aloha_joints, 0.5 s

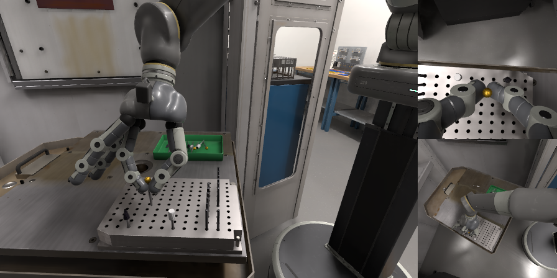R joints -8 55 -24 79 44 60 -37, 777 22 131, 26 38 -89, 90 -43 8, 0, tips 0 -14 176, 30 109 169, 0 9 178, -30 109 169. Torso joints 853. Base. Camera 806 362 359, -36 -84 -41, -92 40 0
[-0.135, 0.951, -0.417, 1.385, 0.773, 1.048, -0.652, 0.00, 0.000, -0.014, 0.176, 0.030, 0.109, 0.169, 0.000, 0.009, 0.178, -0.030, 0.109, 0.169, 0.853, 0.000, 0.000, 0.000]

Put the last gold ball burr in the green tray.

[-0.209, 0.915, -0.532, 1.465, 0.693, 1.015, -0.592, 0.00, 0.000, -0.005, 0.172, 0.030, 0.097, 0.175, 0.000, -0.006, 0.171, -0.030, 0.099, 0.175, 0.853, 0.000, 0.000, 0.000]
